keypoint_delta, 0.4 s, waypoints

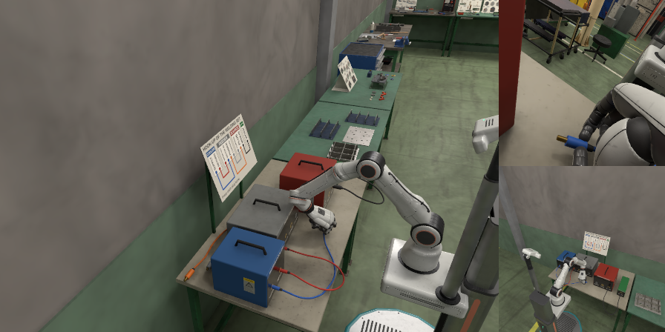R 356 1300 1458, 6 98 19, 98 -1 -22, 0, tips 24 50 154, 26 80 156, 9 62 92, -14 58 82, -30 58 74. Base. Camera 1318, -1 52 85, 100 3 0

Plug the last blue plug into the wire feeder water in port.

R497474492506497516506496516t502519491i504482490m500502498r499501498l500501498 B500500500
